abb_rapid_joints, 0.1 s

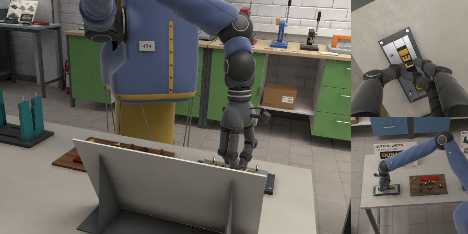R joints 120 6 -129 90 -51 23 -125, 852 71 927, 12 5 -99, 48 -88 2, 2, tips 0 -20 176, 15 17 180, -15 -7 164. Torso joints 605. Base. Camera 1599 -323 1358, -90 26 -35, 26 97 4
MoveAbsJ [119.7,6.0,-129.0,89.7,-50.8,22.6,-124.5], vmax, fine, tool0;
g_MoveTo 2.3;
Set_thumb [0.0,-19.6,176.4];
Set_index [15.2,17.3,180.2];
Set_middle [-15.2,-6.9,163.7];
Set_torso [605.4];
Set_base [0.0,0.0,0.0];

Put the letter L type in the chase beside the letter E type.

MoveAbsJ [119.5,5.4,-128.8,88.7,-50.9,23.0,-124.7], vmax, fine, tool0;
g_MoveTo 0.6;
Set_thumb [0.0,-14.8,174.8];
Set_index [15.2,13.1,178.7];
Set_middle [-15.2,-7.7,164.0];
Set_base [0.1,0.0,0.0];
